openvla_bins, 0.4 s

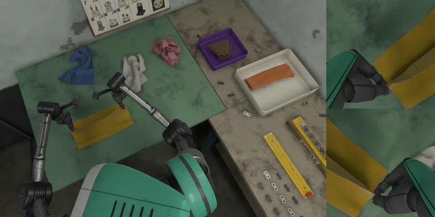R -200 -12 1245, 27 73 63, -45 -48 75, 0, tips 14 41 125, 17 53 126, 7 45 63, -10 43 56, -22 42 51. L -432 92 1202, 20 79 58, 30 52 -80, 0, tips 15 -42 126, 16 -55 127, 6 -45 63, -10 -43 56, -22 -42 51. Base. Camera 2042, 0 -39 -92

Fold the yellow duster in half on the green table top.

120 120 151 118 133 126 0 128 128 128 128 128 128 128 128 128 128 128 128 128 128 128 120 120 150 118 132 126 0 128 128 128 128 128 128 128 128 128 128 128 128 128 128 128 128 128 128
